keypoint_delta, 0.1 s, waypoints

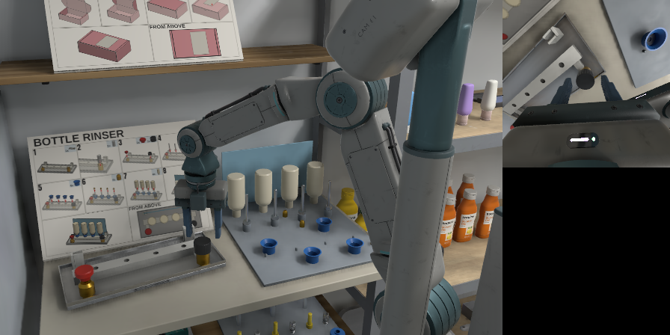R -110 545 945, 0 100 1, 99 0 -10, 56. Base. Camera 633, 0 38 93, 100 0 0

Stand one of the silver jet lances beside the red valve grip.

R519483523497500505498501518 B500500500
